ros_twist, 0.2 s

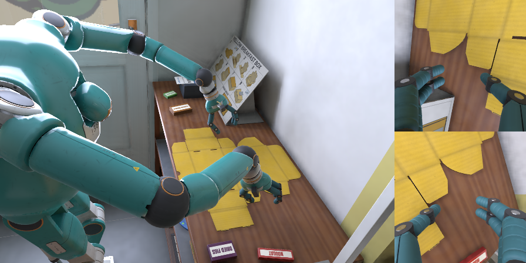R 644 -201 814, 50 7 -87, 82 -38 43, 60, tips 0 -43 145, 12 35 147, -12 35 147. L 640 190 814, 46 -20 -86, -89 -15 -44, 62, tips 0 44 146, 12 -35 147, -12 -35 147. Base. Camera 241 -733 1533, 23 76 -61, 97 -22 8

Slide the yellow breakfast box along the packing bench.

right_twist: {linear: {x: 0.000, y: 0.000, z: 0.000}, angular: {x: 0.00, y: 0.00, z: 0.00}}
right_gripper: {position: 0.054}
right_thumb: {thumb_x: 0.000, thumb_y: 0.010, thumb_z: -0.002}
right_index: {index_x: 0.000, index_y: -0.010, index_z: -0.002}
right_middle: {middle_x: 0.000, middle_y: -0.007, middle_z: -0.002}
left_twist: {linear: {x: 0.000, y: 0.000, z: 0.000}, angular: {x: 0.00, y: 0.00, z: 0.00}}
left_gripper: {position: 0.052}
left_thumb: {thumb_x: 0.000, thumb_y: -0.015, thumb_z: 0.000}
left_index: {index_x: 0.000, index_y: 0.007, index_z: -0.002}
left_middle: {middle_x: 0.000, middle_y: 0.007, middle_z: -0.002}
cmd_vel: {linear: {x: 0.000, y: 0.000}, angular: {z: 0.00}}
